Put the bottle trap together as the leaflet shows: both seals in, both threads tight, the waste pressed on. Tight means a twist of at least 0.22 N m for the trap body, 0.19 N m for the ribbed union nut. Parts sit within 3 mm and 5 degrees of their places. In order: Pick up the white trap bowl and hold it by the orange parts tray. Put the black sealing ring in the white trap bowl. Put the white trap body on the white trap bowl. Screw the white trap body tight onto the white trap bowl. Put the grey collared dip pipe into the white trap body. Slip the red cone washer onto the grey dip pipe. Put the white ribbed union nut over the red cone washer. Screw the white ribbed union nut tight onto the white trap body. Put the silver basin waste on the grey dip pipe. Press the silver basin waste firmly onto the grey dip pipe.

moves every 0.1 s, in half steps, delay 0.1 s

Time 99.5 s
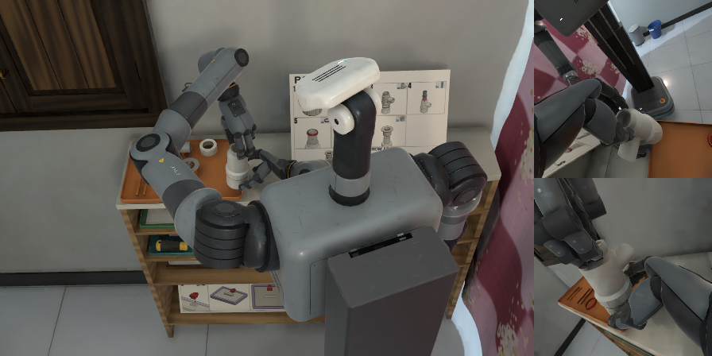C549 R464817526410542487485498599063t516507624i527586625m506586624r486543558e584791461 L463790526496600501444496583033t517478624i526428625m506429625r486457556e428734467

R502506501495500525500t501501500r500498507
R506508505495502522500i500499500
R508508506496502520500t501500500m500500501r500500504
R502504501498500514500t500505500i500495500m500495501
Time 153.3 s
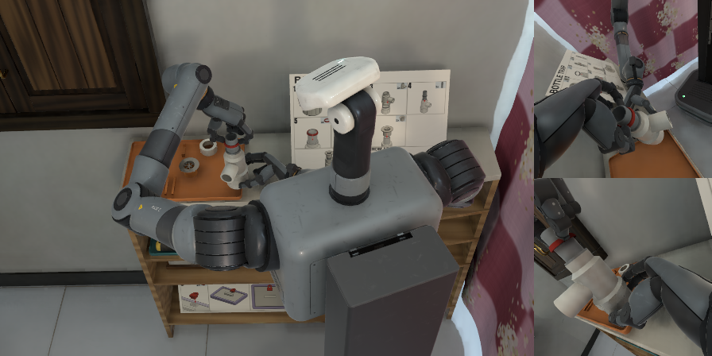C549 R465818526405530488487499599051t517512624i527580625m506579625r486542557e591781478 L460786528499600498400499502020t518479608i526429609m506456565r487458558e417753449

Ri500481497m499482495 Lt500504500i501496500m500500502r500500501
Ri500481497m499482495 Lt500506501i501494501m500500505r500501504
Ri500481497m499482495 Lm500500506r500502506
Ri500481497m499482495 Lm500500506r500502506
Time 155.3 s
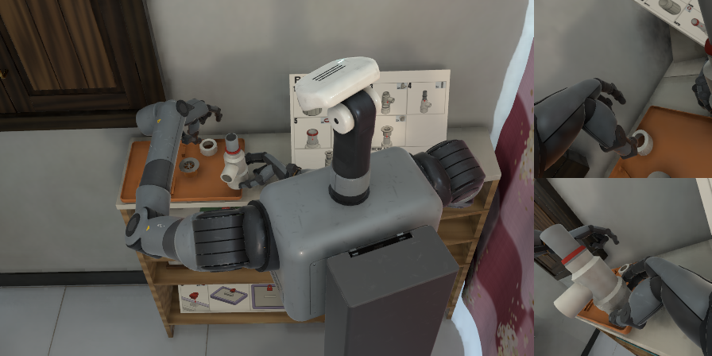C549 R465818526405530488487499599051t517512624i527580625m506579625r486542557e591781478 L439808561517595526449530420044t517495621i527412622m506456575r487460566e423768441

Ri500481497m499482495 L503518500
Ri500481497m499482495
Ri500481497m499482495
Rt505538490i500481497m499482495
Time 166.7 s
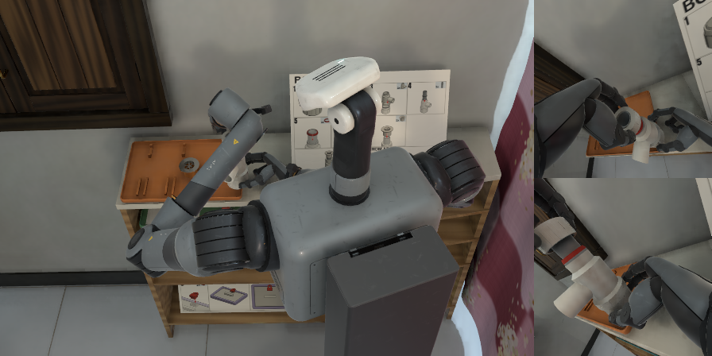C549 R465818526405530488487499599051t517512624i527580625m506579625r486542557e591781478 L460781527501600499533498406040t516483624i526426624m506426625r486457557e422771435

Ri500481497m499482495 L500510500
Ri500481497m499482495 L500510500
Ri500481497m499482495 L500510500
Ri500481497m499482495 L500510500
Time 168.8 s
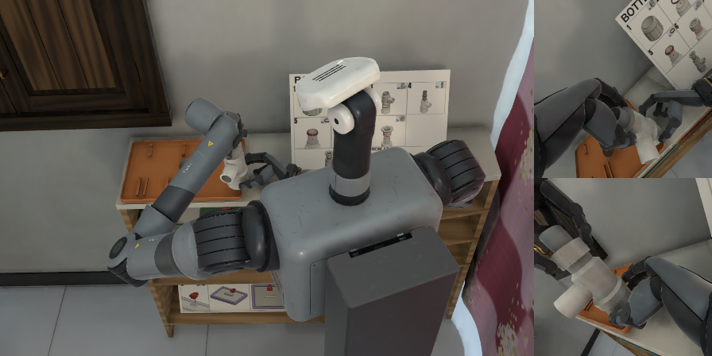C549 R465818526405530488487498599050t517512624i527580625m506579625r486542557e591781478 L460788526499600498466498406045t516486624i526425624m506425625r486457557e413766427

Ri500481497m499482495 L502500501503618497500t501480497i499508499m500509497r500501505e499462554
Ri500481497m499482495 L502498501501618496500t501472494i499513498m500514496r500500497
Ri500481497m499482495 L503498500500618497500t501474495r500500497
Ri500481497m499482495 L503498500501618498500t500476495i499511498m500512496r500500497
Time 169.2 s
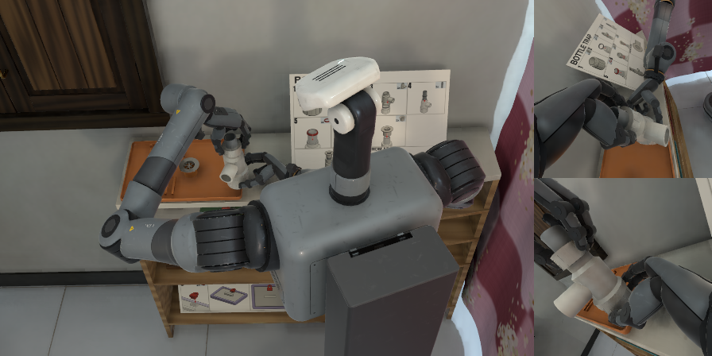C549 R465818526405530488487499599050t517512624i527580625m506579625r486542557e591781478 L460789527499600500406499465042t517483624i526425625m506425625r487459563e412757438

Ri500481497m499482495 L503500500501618498500t500488498i500505499m500506498r500499500
Ri500481497m499482495 L504500501500618500500t501500500i500499500m500500501r500500502e547428590
Ri500481497m499482495 L503498500500592500500t501501500i500499500m500499500r500500502e531422569
Ri500481497m499482495 L497496500500544500500t500501500i500498500m500498500
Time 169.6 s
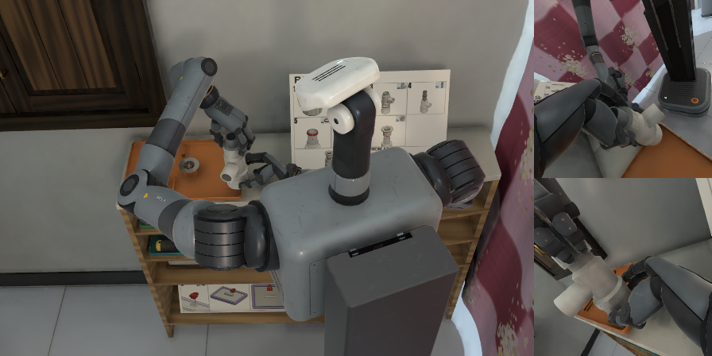C549 R465818526405530488487499599050t517512624i527580625m506579625r486542557e591782478 L461789526501600501413500549043t517484624i526425625m506425625r487459562e421747457

Ri500481497m499482495 Lt499502500i500498500m500498499
Ri500481497m499482495 L500500497500502500500t499502500i500497500m500497500
Ri500481497m499482495 Lt499508500i501492500m500492500r500500502
Ri500481497m499482495 Lt500506500i501493500m500493500
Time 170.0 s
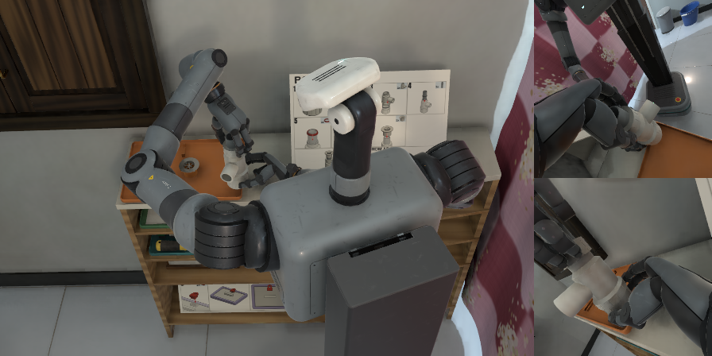C549 R465818526405530488487499599050t517512624i527580625m506579625r486542557e591781478 L460788526501600501424500566048t517487624i526422625m506422625r487459563e423741461

Ri500481497m499482495 Lt500503500r500501503
Ri500481497m499482495
Rt503538490i500481497m499482495
Ri500481497m499482495 L498500499500492500500r500500501
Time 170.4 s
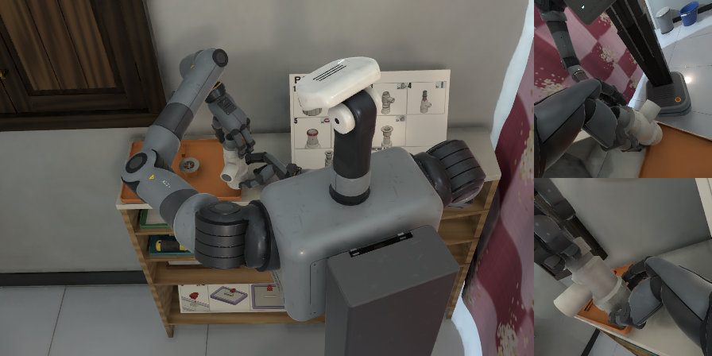C549 R465818526405530488487499599050t517512624i527580625m506579625r486542557e591781478 L461788526501600501425500566060t517492624i527415625m506415625r487460566e423741461

Ri500481497m499482495 L498500499499450502500
Ri500482497m499482495 L498500499497406500500e440518435
Rt505538490i500482497m499482495 L497498497498386499500
Ri500482497m499482495 L497496497498382499500
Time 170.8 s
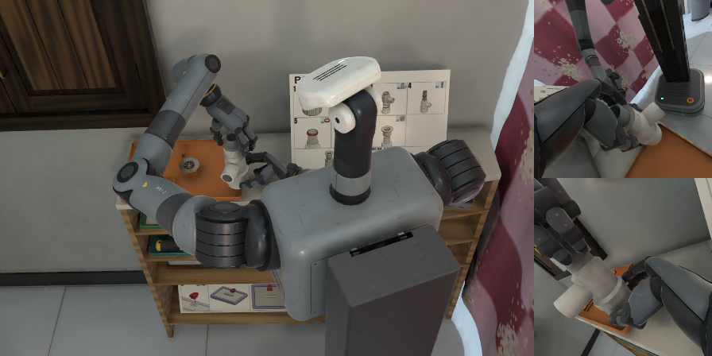C549 R465818527405530488487499599050t516512624i527580625m506579625r486542557e591781478 L461789527500600500406500535060t517491624i527415625m506415625r487460567e417743454

Ri500482497m499482495 L498496499498384499500
Ri500481497m499482495 L500498500500386500500
Ri500481497m499482495 L503498500500390500500e470514427
Ri500482497m499482495 L504498498500392500500e490532447
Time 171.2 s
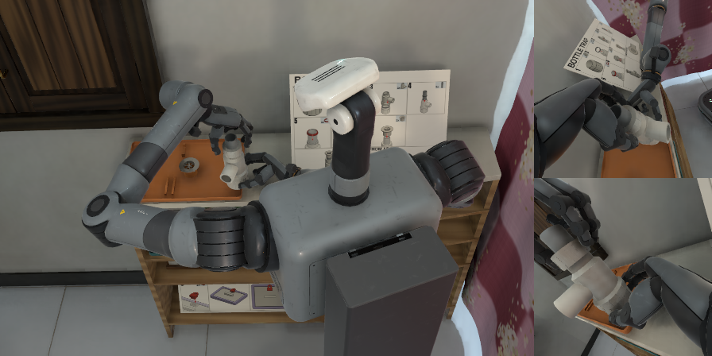C549 R465818526405530488487499599050t517512624i527580625m506579625r486542557e591781478 L460788527499600498413499451060t517491624i527415625m506415625r487460567e405746436

Ri500482497m499482495 L501498498500390500500
Ri500482497m499482495 L502498501500388500500
Ri500481497m499482495 L502498501499386502500
Ri500481497m499482495 L502500501500384503500i500501500m500501500
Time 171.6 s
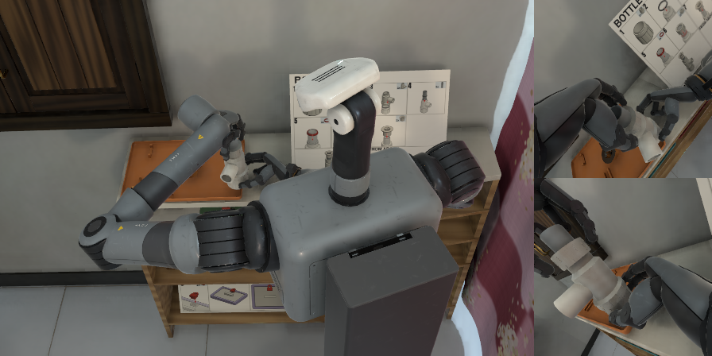C549 R465818526405530488487498599050t517512624i527580625m506579625r486542557e591781478 L460788527501600497486497401060t517491624i527415625m506415625r487460567e407756430

Ri500482497m499482495 L502500501499382504500t500495500i499506500m500506500
Ri500482497m499482495 L502500501499380504500t500489500i499511500m500512500
Ri500482497m499482495 L503498500499412504500t500489500i499510500m500507500
Ri500481497m499482495 L501498498500460503500t500491499i500504500m500504499r500500499
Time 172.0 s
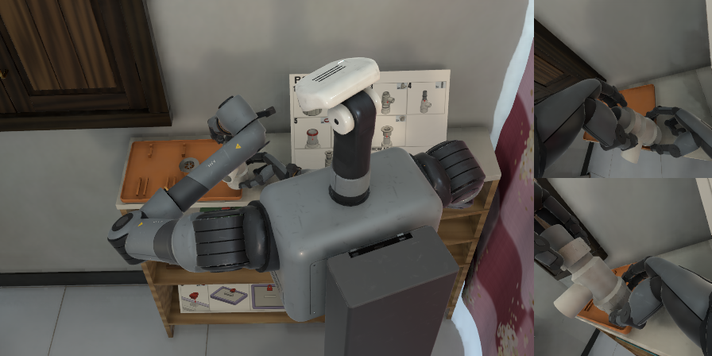C549 R465818526405530488487499599050t517512624i527580625m506579625r486542557e591781478 L460788527503600498565496424046t517485624i526423625m506423625r487460567e420764442

Ri500481497m499482495 L498498499502520501500t502480496i499508498m500508497r500500497
Ri500481497m499482495 L497500497500578500500t504468491i499515497m500515495
Ri500481497m499482495 L497500497501610498500t503469491i499516496r500500497
Ri500481497m499482495 L498498499503620497500t503469491i498519496m500517495r500500497e433450437
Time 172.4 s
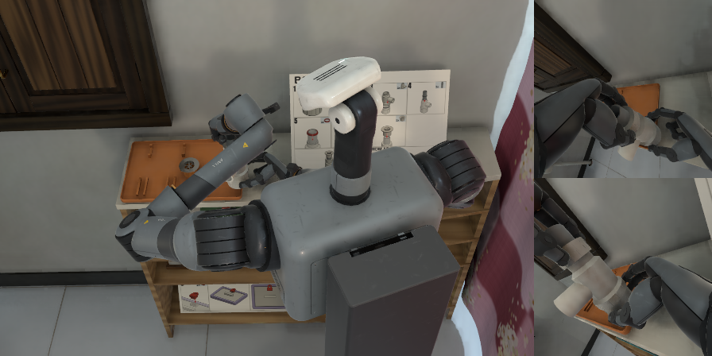C549 R465818526405530488487499599050t518512624i527580625m506579625r486542557e591781478 L460788527502600497542496409041t517481623i526423625m506424624r487460564e412761434

Ri500481497m499482495 L501498498503620497500t502472492i499518496r500500497
Ri500481497m499482495 L500498500503616497500t502475493i499516497m500514496r500500497
Rt503538490i500481497m499482495 L499500502503610497500t501479495i499512498m500511497r500500497
Ri500481497m499482495 L499498502503606497500t501482497i499511499m500509498
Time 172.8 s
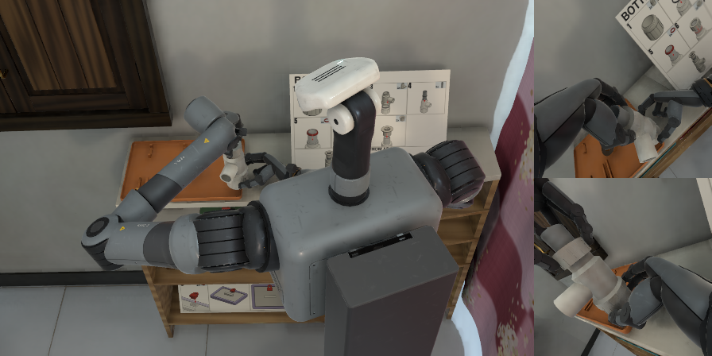C549 R465818526405530488487499599050t517512624i527580625m506579625r486542557e591781478 L460788527500600497467497406041t517482623i526424624m506425624r487460561e404752428

Ri500481497m499482495 L500498500503606497500t501484497i499510499r500499498
Ri500481497m499482495 L500498500501612496500t501485498m500508499r500499498
Ri500481497m499482495 L502500501501618496500i499509499m500507499
Ri500481497m499482495 L503498503503622497500t500485498i499508499r500499499
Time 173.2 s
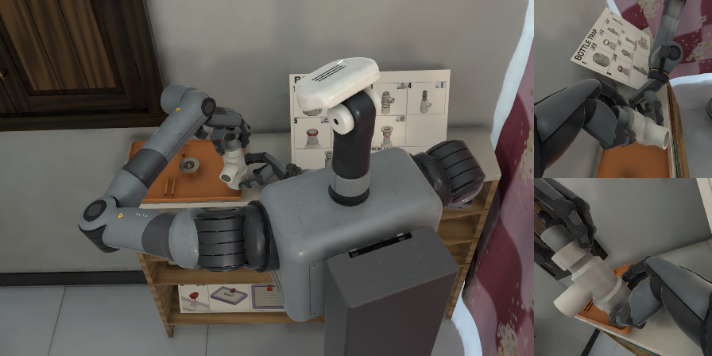C549 R465818526405530488487499599050t517512624i527580625m506579625r486542557e591781478 L460788527500600499409499458042t517483624i526424625m506425624r487459558e406746437

Ri500481497m499482495 L502498501501624498500t500489498i500506499m500505499
Ri500481497m499482495 L503500500501622498500t500497500i500502500m500502500
Ri500481497m499482495 L503500500501610498500t500501500i500499500m500499500r500501501e567458581
Ri500481497m499482495 L501498498500568500500t500501500i500499500
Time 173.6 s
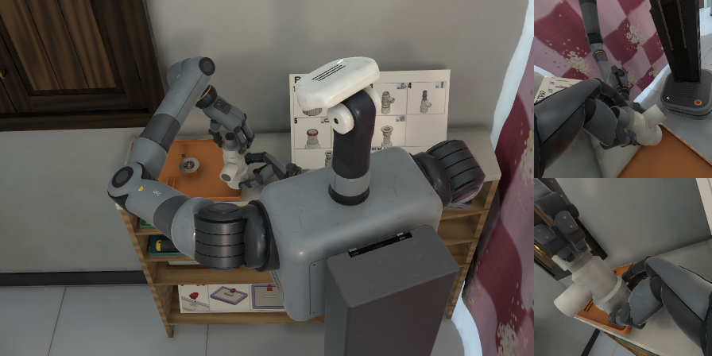C549 R465818527405530488487499599050t517512624i527580625m506579625r486542557e591781478 L460789527502600500411501545043t517484624i526424625m506425625r487458557e419743456

Ri500481497m499482495 Lt500502500i500498500m500498500
Ri500481497m499482495 Lt500502500i500498500m500497500
Ri500481497m499482495 Lt500506500i501494500m500493500r500500502
Ri500482497m499482495 Lt499506500i501493500m500493500r500500505
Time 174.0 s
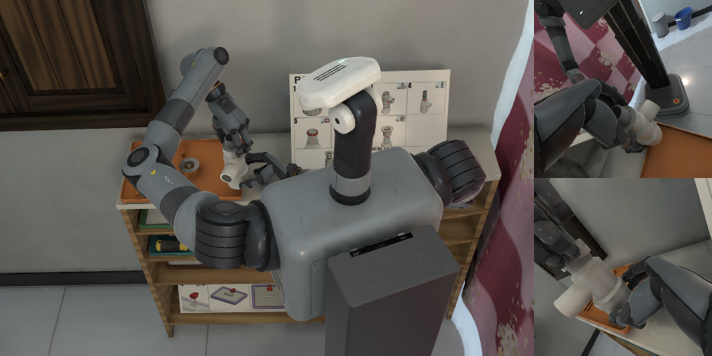C549 R465818526405530488487499599050t517512624i527580625m506579625r486542557e591781478 L460788526502600500428502569048t518486624i526421625m506422625r487459558e424739462

Ri500482497m499482495 Li500495500r500501506
Ri500482497m499482495 Lt499502500r500500506
Ri500482497m499482495 L503498500m500499500r500500504
Ri500482497m499482495
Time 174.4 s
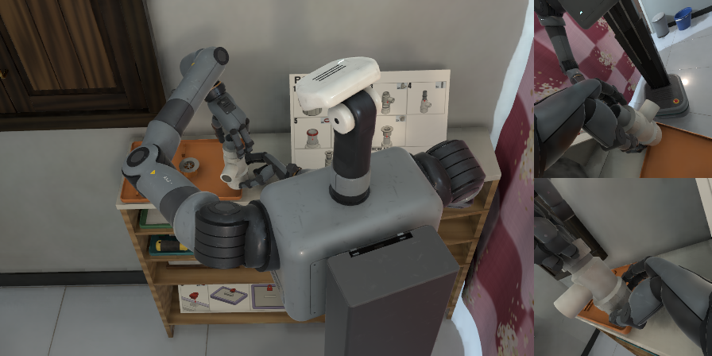C549 R465818526405530488487499599050t516512624i527580625m506579625r486542557e591781478 L460788526502600500427501569060t517492624i527415625m506416625r487460564e424739462

Ri500482497m499482495 Lt500499500
Ri500482497m499482495 L500500500
Ri500482497m499482495
Ri500482497m499482495 L500500500500470500500
Rt505538490i500482497m499482495 L500500497499422502500e445512448
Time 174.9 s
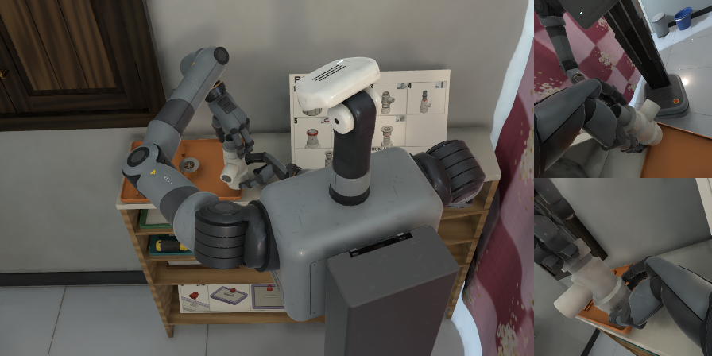C549 R465818526405530488487499599050t516512624i527580625m506579625r486542557e591781478 L460788527502600500427501569059t517491624i527415625m506416625r487460566e424739462

Ri500482497m499482495 L495500496499392502500
Ri500481497m498482495 L495500496500382500500
Ri500481497m498482495 L498498496500382500500
Ri500482497m498482495 L501498496500384500500e442496408
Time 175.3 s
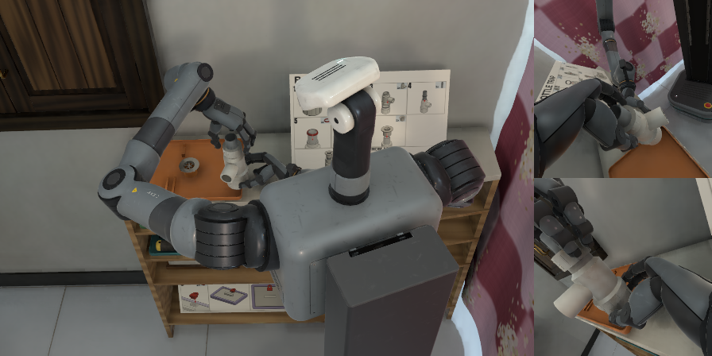C549 R465818526405530488487499599050t517512624i527580625m506579625r486542557e591781478 L460789527500600499400500506059t517491624i527415625m506416625r487460566e411742448

Ri500482497m498482495 L503498497500388500500
Ri500482497m498482495 L503500497500394497500e476518435
Ri500481497m498482495 L503500497501398498500e500560448
Ri500481497m498482495 L501500498500396500500e516570466
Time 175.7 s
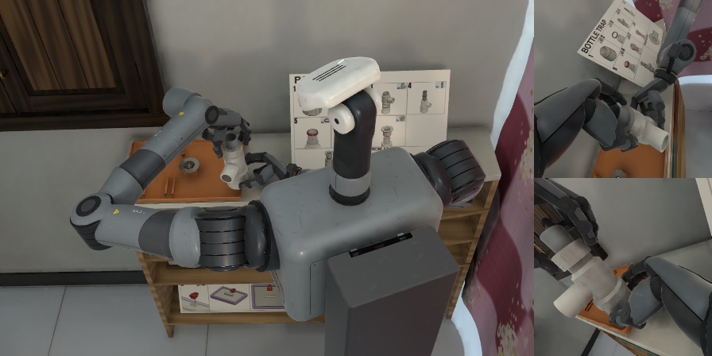C549 R465818526405530488487499599050t517512624i527580625m506579625r486542557e591781478 L460789526500600498429499430059t517491624i527415625m506416625r487460566e402743431

Ri500482497m498482495 L501498498500390500500
Ri500482497m498482495 L502498501502386501500
Ri500482497m498482495 L502500501500384503500t500499500i500502500m500503500
Ri500481497m498482495 L502498501499382502500t500493500i499507500m500509500
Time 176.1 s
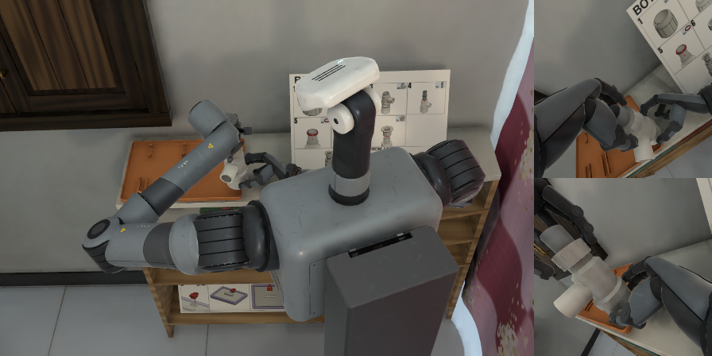C549 R465818526405530488487499599050t517512624i527580625m506579625r486542557e591781478 L460789526502600498512498401059t517491624i527415625m506416625r487460566e410759431

Ri500481497m498482495 L500498500499388502500t500489500i499511500m500511500
Ri500482497m498482495 L501498498500430503500m500505500
Ri500482497m498482495 L501498498500482503500t500502500
Ri500482497m498482495 L500498500502544501500t502489498i500505499m500507498r500500499e465480476
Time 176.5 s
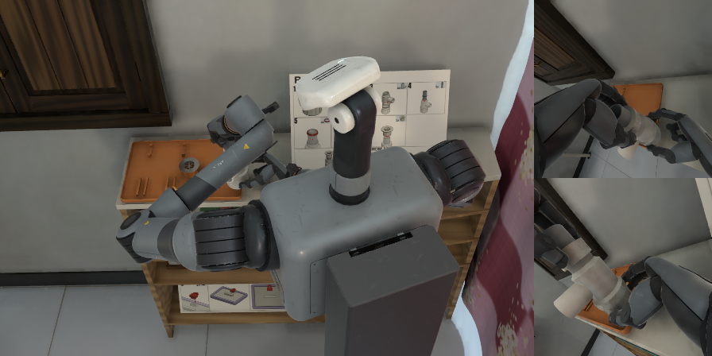C549 R465818527405530488487499599050t517512624i527580625m506579625r486542557e591781478 L460788526503600499567497426045t516485624i526423625m506424625r487460566e419764440

Ri500482497m498482495 L498500499502594501500t503475494i499512497m500514495r500500497
Ri500481497m498482495 L498500496502618501500t503464489i499516496m500517494
Ri500481497m498482495 L500498497503620500500t502469492i499515497m500515496r500500497
Ri500482497m498482495 L501500498503614497500t501471493i499516497m500515496r500500497
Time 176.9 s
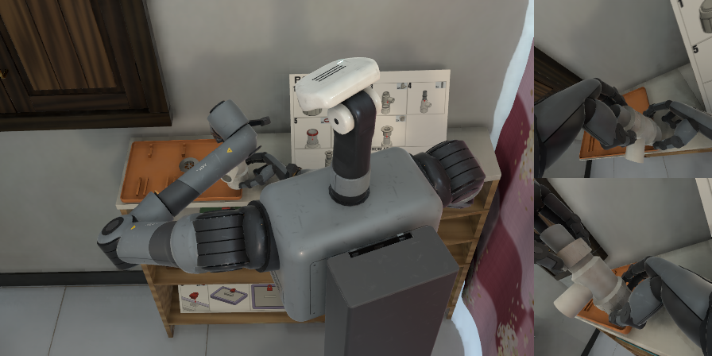C549 R465818526405530488487498599050t517512624i527580625m506579625r486542557e591781478 L460789526501600498507498400041t518482623i526424624m506426624r487460564e406755429

Ri500482497m498482495 L500500500503608497500t501475494i499514497m500514496
Ri500482497m498482495 L499498502503606497500t501478495i499512498m500512497r500500497
Ri500482497m498482495 L499498502503606497500t501482497i499510499m500510498
Ri500482497m498482495 L500500500501608498500t500485497i499509499m500509498r500499497
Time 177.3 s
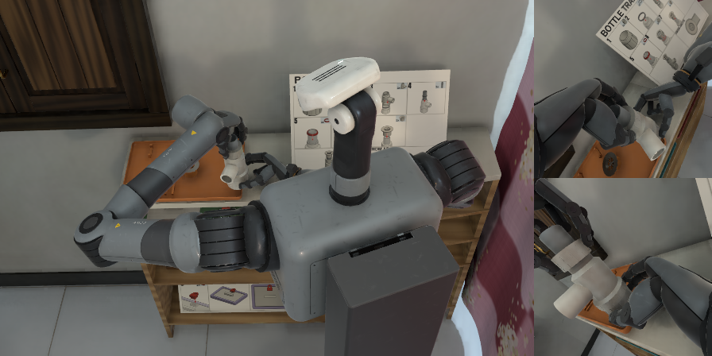C549 R465818526405530488487498599050t516512624i527580625m506579625r486542557e591781478 L460789526500600499440499420041t517483624i526424624m506426624r487460561e403748428

Ri500482497m498482495 L500500500503614500500t500487498i499508499m500508498
Ri500482497m498482495 L503500500501620498500t500488498i500507499m500507498r500499498
Ri500482497m498482495 L503500500501622498500r500499499
Ri500482497m498482495 L503500500501622498500t500493499i500504499m500504499
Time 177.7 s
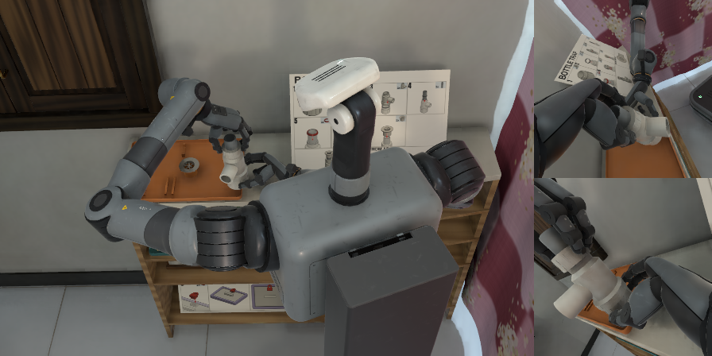C549 R465818526405530488487498599050t516512624i527580625m506579625r486542557e591781478 L460789526501600501400501490042t517484624i526424625m506426624r487459558e409745443

Ri500482497m498482495 L504500498502622501500t500499500i500501500m500501500r500500501e574468592
Ri500482497m498482495 L504498498502600501500t500501500i500499500m500499500r500501501e558456571
Ri500482497m498482495 L501498498499552502500i500498500m500498500
Ri500482497m498482495 Lt500501500i500497500m500497500
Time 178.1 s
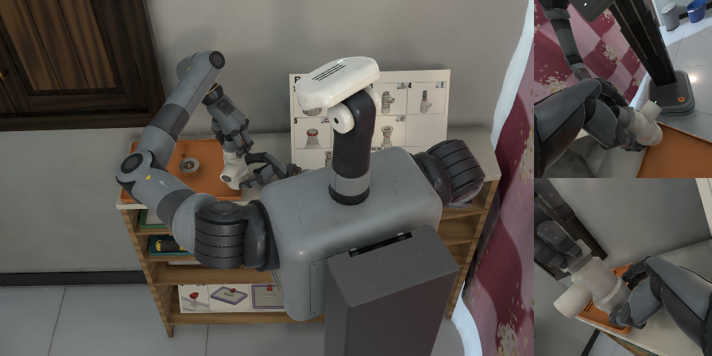C549 R465818527405530488487499599050t516512624i527580625m506579625r486542557e591781478 L461789526503600501430501571045t517486624i526424625m506425624r487459558e423738462

Ri500482497m498482495 Lt500502500i500497500m500497500
Ri500482497m498482495 Lt500507500i501493500m500492500r500501503
Ri500482497m498482495 Lt500506500r500501505
Rt505538490i500482497m498482495 Lt500503500r500501506
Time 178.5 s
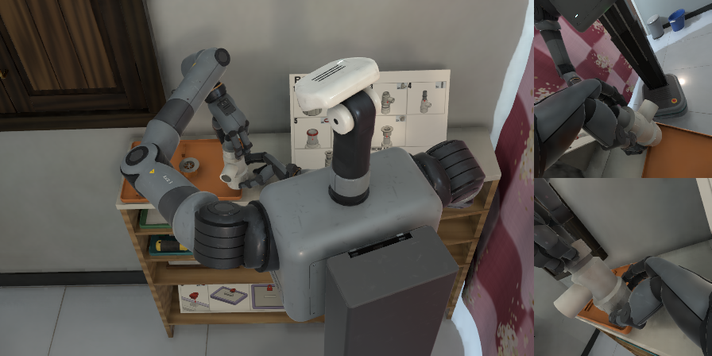C549 R465818526405530488487499599050t517512624i527580625m506579625r486542557e591781478 L460789526502600501431501572051t517488624i527420625m506421625r487459559e423738462

Ri500482497m498482495 Lm500498500r500500505
Ri500482497m498482495
Ri500481497m498482495 Lr500500502
Ri500481497m498482495 L500498500500478500500
